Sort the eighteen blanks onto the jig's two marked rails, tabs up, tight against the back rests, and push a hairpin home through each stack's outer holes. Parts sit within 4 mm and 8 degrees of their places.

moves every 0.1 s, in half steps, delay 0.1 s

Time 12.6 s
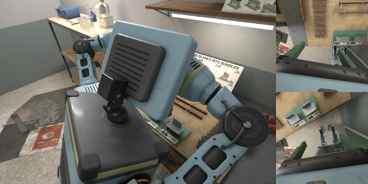C537 R513619375500600500546500411110e559588318 L491625477499600500545501411110e417583462

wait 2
L496502502500498500500
L492504503500496500500
L489508505498494498500
L485510508496492498500
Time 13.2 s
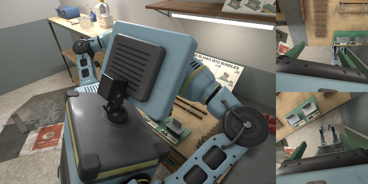C537 R513619375500600500546500411110e559588318 L489626478500600500547500412110e415585463

L479514509496488498500e478516503
L477518509496486497500e474518501
L475524509496486497500e472526503
L475530507494484497500e472532505
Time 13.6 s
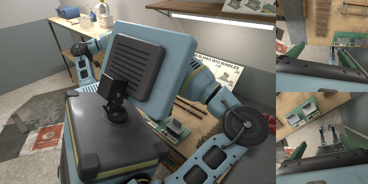C537 R513619375500600500546500411110e559588318 L485630480502600496555496417110e410589463

L476532505492484497500e470538506
L478536503490484497500e475542507
L482542498490484497500e477548509
L487546493487484495500e479554511
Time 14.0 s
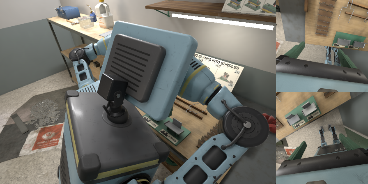C537 R513619375500600500546500411110e559588318 L480638480506599490565489425110e404598465

L493550489487486495500e485558512
L500552484486488498500e493558513
L509552477486490498500e502558514
L518550468486492498500e504562514
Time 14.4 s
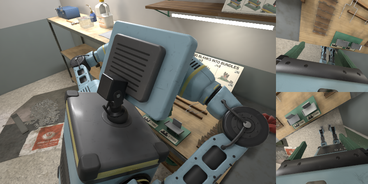C537 R513619375500600500546500411110e559588318 L480649477510598480571480433110e402611467

L527548460488494499500e514564516
L535546456488496499500e526560519
L540542451488500499500e534558516
Re500502500 L546538446490502501500e542554517
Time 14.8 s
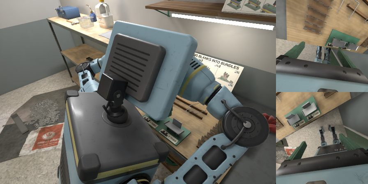C537 R513619375500600499546500411110e559588318 L487659468511595472573473437110e407624471

L549530442494504501500e548544516
L554524433496508500500e560538517
L554518431498510502500e566530516
L550512434500510502500e562520513
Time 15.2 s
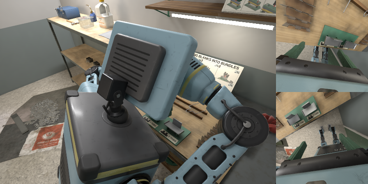C537 R513619375500600499546500411110e559588318 L498664455508595468570472435110e419632475

L547508436502510502500e566510510
L541504437506510503500e565502508
L537502437508512503500e569496506
L533496442510512503500e565488504
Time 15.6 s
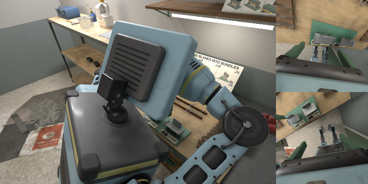C537 R513619375500600499546500411110e559588318 L507665441504596472565477428110e433633476

L530498448512510503500e563484503
L525496453514510500500e558478499
L519496457514508500500e550474498
L516496464514508500500e546474497
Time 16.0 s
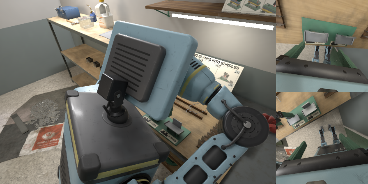C537 R513619375500600500546500411110e559588318 L512664431501598482560485422110e446629476

L512496468514508502500e546472495
L511494475514506502500e538470495
L508496479514504500500e532472494
L504498483512504501500e529478492
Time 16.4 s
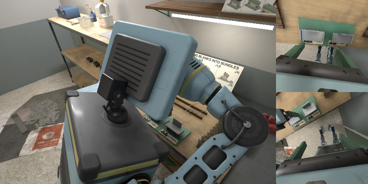C537 R513619375500600499546500411110e559588318 L514664425499600493557495418110e455623475

L505496487510504501500e522482495
L503498490508502499500e517482494
L501498494506502499500e508482497
L502500496504502500500
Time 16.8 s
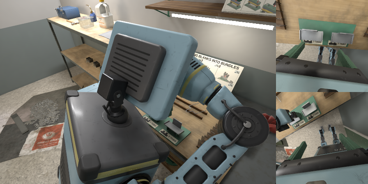C537 R513619375500600499546500411110e559588318 L515663423499600499555500417110e459619474

hold
L500500500
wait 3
B500501501
B501505502
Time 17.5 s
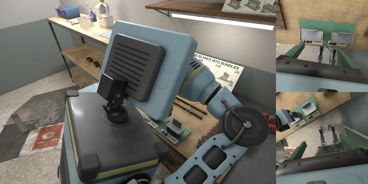C537 R513619375500600500546500411110e559588318 L515663423499600500555500416110e459619474

B501511504
B502517507
B502522509
B502527511
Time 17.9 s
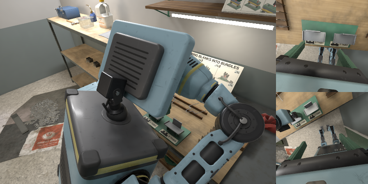C537 R511619381500600500547500412110e557588326 L512663428499600500556501417110e454618480

B503531512
B503533513
B503535514
B503536515
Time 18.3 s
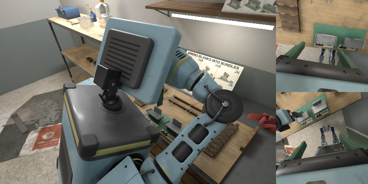C537 R504619396500600500550500413110e552588343 L503663443499600500559500419110e443619493

B504536515
B504535515
B503534514
B503531513
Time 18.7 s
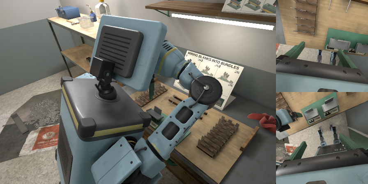C537 R495619412500600499554500416110e546588362 L492663460499600500563500422110e430619507

B502528511
B502523510
B502518508
B502513505
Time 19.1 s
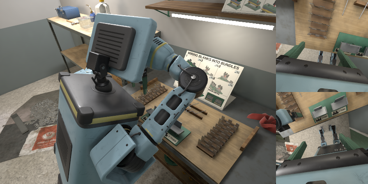C537 R488619424500600499557499418110e541588375 L483663472499600500565500424110e421619516

B501507502
hold
hold
hold
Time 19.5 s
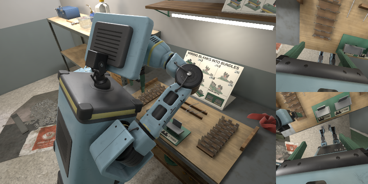C537 R486619427500600499557499418110e540588377 L482663474499600500566500424110e419619517

B504501500
B510502500
B511502500
hold
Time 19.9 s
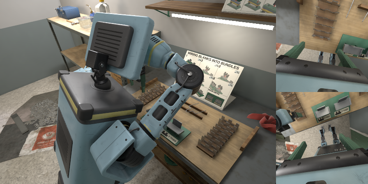C537 R488619428500600500557500418110e542588379 L483663475499600500566500424110e422618519

hold
hold
hold
hold
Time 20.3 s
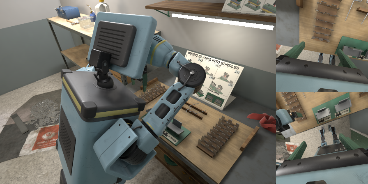C537 R488619428500600500557500418110e542588379 L484663476499600500566500424110e422618519

hold
hold
hold
hold
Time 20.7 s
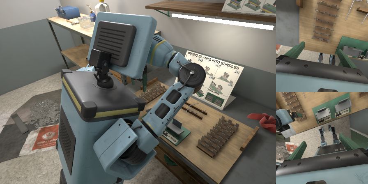C537 R489619429500600500557500418110e542588379 L484663476499600500566500424110e422619519

hold
R519512490500500500460e514496478 L500506500500500500460
R537524475500498500460e529492452 L498512498500500500460
R558536461500498500460e542492427 L496516497500500500460
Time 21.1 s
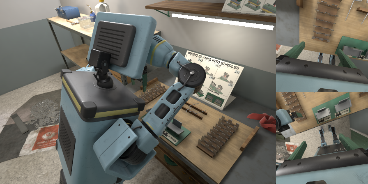C537 R491621428500600499557499418094e545587374 L484664476499600500566500424100e422619519

R569544451500496500460e549510422 L496516497500500500460
R572548449500496500460e552532427 L496514497500500500460
R574550449500496500462e551544425 L496514498500500500468
R575550451e547546422 L496514498
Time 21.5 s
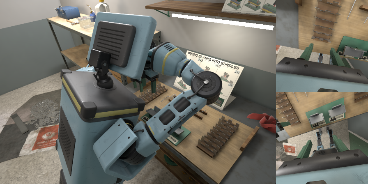C537 R506630417500600500560500420068e556593358 L483667475499600500566500424043e421620520

R574550449498498500500e538548427 L496516497
R574548449e531548426 L498514498
R574550449500496498500e527548420 L498516498
R574548449e520542417 L498514498
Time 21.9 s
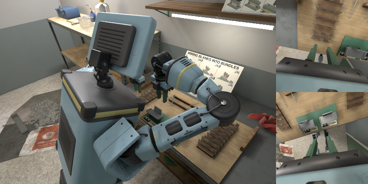C537 R522641407500600500561500421032e563603341 L482670475499600500566500424032e420622520

R574550449500496500500 L496516498
R572548449498496500500 L496516500
R574548449 L498514500
R574550449500498498500 L498516498
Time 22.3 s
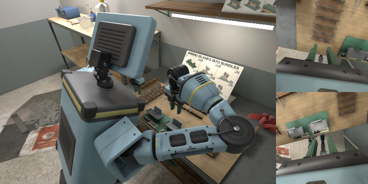C537 R538651396500600500564500423032e565613323 L482674475499600500566500424032e420624520

R574550449500496498500e491534423 L498514498
R574550449e485524429 L498514500500498500500
R575548451500498500500 L498516500
R573548451500496500500 L498516500
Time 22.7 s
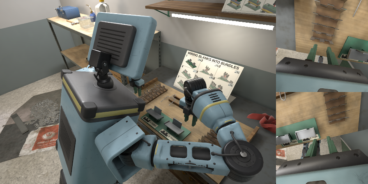C537 R552661386500600499565500424032e563618311 L481676475499600500566500425032e419625520

R570552449 L498516500
R563560456 L500514500
R550568466 L500516500
R530564480 L500516500
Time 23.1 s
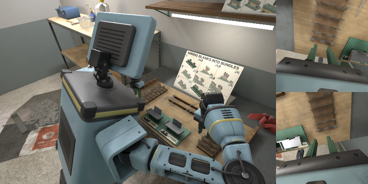C537 R568674375500600500566500425032e559626298 L481680475500600500566500425032e419627520

R511552493 L498514502
R502532500 L498512502
R500514500 L500508500
R500504500
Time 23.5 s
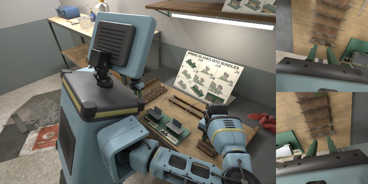C537 R571684373500600500566500425032e559628297 L481683475499600500566500425032e419628520

hold
L500500500
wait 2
L502516500
L502532502
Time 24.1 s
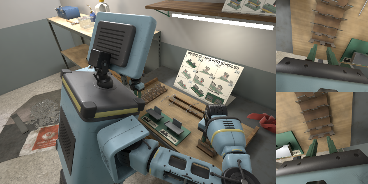C537 R570684373500600500566500425032e558628297 L481683475500600500566500425032e419628520

L502530502
L500518500
L500508500
hold
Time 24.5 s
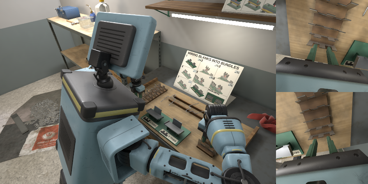C537 R570684373500600500566500425032e558628297 L481689475499600500566500425032e419631520

hold
L500500500502502500468
hold
L500500500500500500500
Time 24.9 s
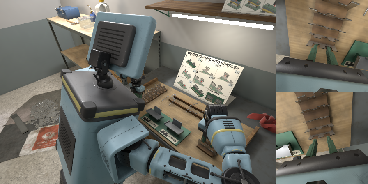C537 R570684373500600500566500425032e558628297 L481689475500600500566501425020e419631520

hold
L500498500
L500482500
L500462498
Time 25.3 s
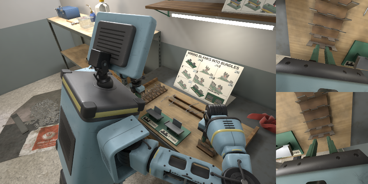C537 R571684373500600500566500425032e558628297 L481688475500600500566500425019e419630520

L502434498e502466502
L503412496498500502500e506454501
L516404480496500502500
L529410460495500505500
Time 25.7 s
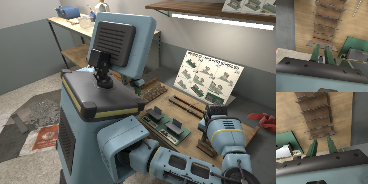C537 R570684373500600500566500425032e559628297 L483671473499600499566500425019e422622520

L547436436495500507500
L559462420495500507500
L566484412495500507500e608480463
L568494409495500505500
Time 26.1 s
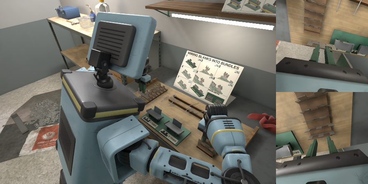C537 R571684373500600500566500425032e559629297 L492661460495600496566500425019e437617516

L566498410495500505500
L566504414495500505500
L558528431
L545554452
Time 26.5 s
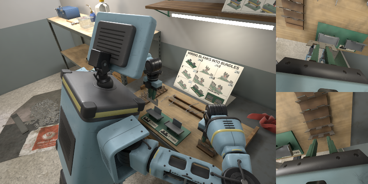C537 R571684373500600500566500425032e559628297 L508663440490599492566501425019e463617502

L526560479
L510552497
L500534504e498512502
L500516502
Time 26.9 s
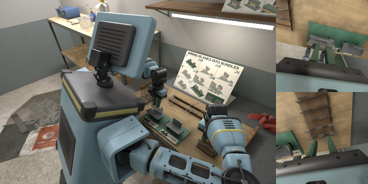C537 R570684373500600500566500425032e559629297 L511674437491599492566500425019e466622500

hold
L500502500
hold
hold
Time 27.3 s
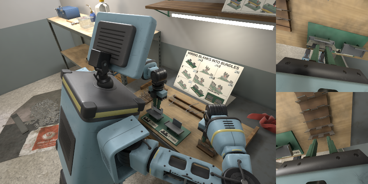C537 R570684373500600500566500425032e558629297 L511674437491599492566500425019e466622500

hold
R500516502 L498512502
R498532502500498502500 L498524502
R498530502 L498524502
R500518500 L500514500
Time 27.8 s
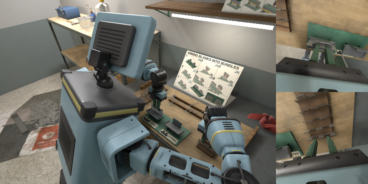C537 R570688374499600500567500426032e559630297 L511678438491599492566500425019e466624500

R500508500
hold
hold
R500500500500500500468 L500500500500500500515
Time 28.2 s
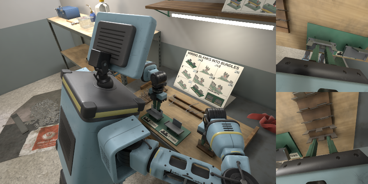C537 R570690374499600500567500426032e559631297 L511679438491599492566500425019e466624500

L500500500500500500507
hold
hold
R500498500 L500498500
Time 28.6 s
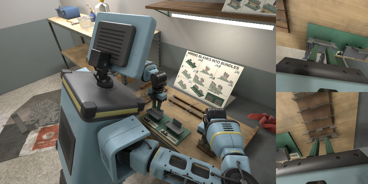C537 R570690374499600500567501426019e559631297 L511679438491599492566500425026e466624500

R500482500 L500480500
R500462500 L498462502
R498434500 L495454509
R495414505 L490460515
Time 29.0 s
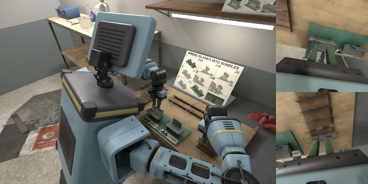C537 R570682374499600500567500426019e559628297 L511672438491599492566500425026e465621501

R484406516 L485472528502500498500
R471414530498500502500 L478488539504500498500
R453436548497500504500 L475498543504500498500
R441462563497500504500e524476570 L475502543502500498540e459496527
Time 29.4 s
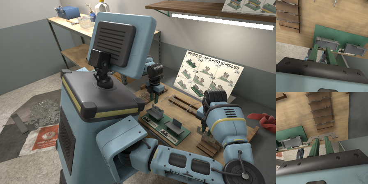C537 R564664380498600499567501426019e562623304 L507669446493600494566501425026e459619505

R434482570497500504500e523480578 L477506543502500498540e455494528
R430492573497500504500e520488584 L475506545504500498540e457502525
R428498573e516492587 L475504543503500496530e454502524
R430500573498500502500e511494589 L475504543
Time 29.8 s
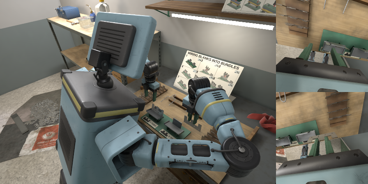C537 R550662395496600496567500426019e566620322 L501670455495600496566500425076e449619511

R430498573497500504500e505490594 L477504543502500498500
R430500573497500504500 L477506543502500498500
R430500573498500504500 L475506545504500498500
R428498573498500504500 L475504545504500498500
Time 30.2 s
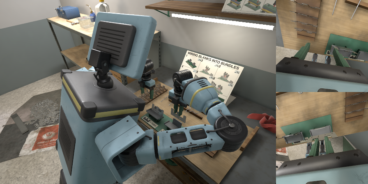C537 R534662410493600494567500426019e566618342 L496671464497600497566500425077e439620515

R430498573498500504500 L475504543504500498500
R430498575498500502500 L475504543
R430500575498500502500 L475508543502500498500
R432504573e466492585 L477512541502500498500
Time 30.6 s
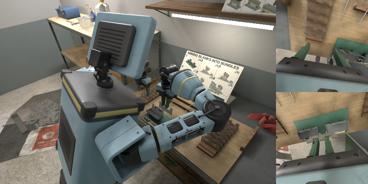C537 R519662426491599492567500426019e561618363 L491672474499600499566500425077e429622518

R445528561e468504570 L478524535502500498500
R462552549e476522551 L483534528
R483562528 L490544517
R499552512 L497544506
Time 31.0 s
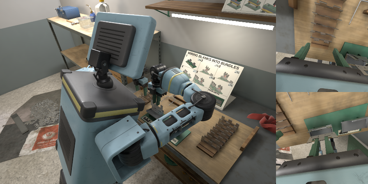C537 R510671437491599491567500426019e555621375 L487679480500600500566500425077e422625520

R504532502 L500532502
R502514500500500500500 L500516500
R500504500
R500502500
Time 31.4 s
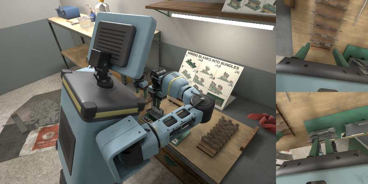C537 R511675437491599492567500426019e555623375 L487683480500600500566500425077e421627520

hold
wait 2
R500512500 L500516498
R500524498 L500532498
R500524498 L500532498
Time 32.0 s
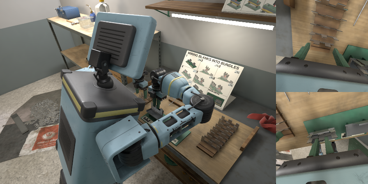C537 R511677437491599491567500426019e555625375 L487685480500600500566500425077e422629520

R502512500 L500518500
R500506500
hold
R500500500500500500500
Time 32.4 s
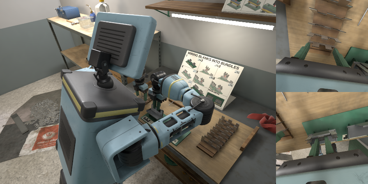C537 R511679437491599492567500425019e556626375 L487689480500600500566500425077e421630520

R500502500500500500515 L500500500500500500460
R500502500500500500507 L500500500500500500460
L500500500500500500460
L500500500500500500490
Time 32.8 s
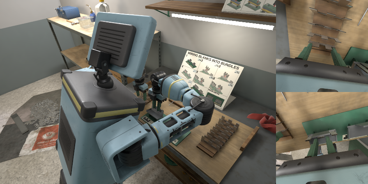C537 R511680437491599492567500426026e556626375 L487689480500600500566500425064e421630520

R500496500 L500498500500500500490
R500480500 L500482500500500500490e502484500
R504462498 L502462500
R516450484 L502434500
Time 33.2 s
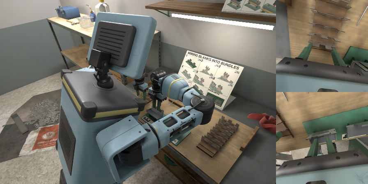C537 R511676437491599492567500426026e556624375 L487685480500600500566500425064e421627520

R532450468502500500500 L503414496
R549470454502500498500 L512406480498500502500
R560494446502500498506 L524414463
R566506442502500498500 L538436445498500504500e569460484
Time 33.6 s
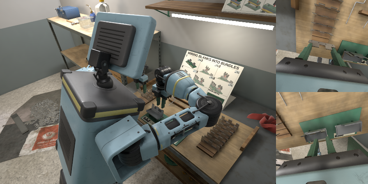C537 R521669428492599493567501426032e561621363 L489667476499600499566500425064e426620519

R566506442502500498500 L550460428497500504500
R564504442502500496500e521498421 L555482419497500504500
R564504442503500496500e515498424 L556494417496500502500
R564504442e512500418 L556500415496500502500
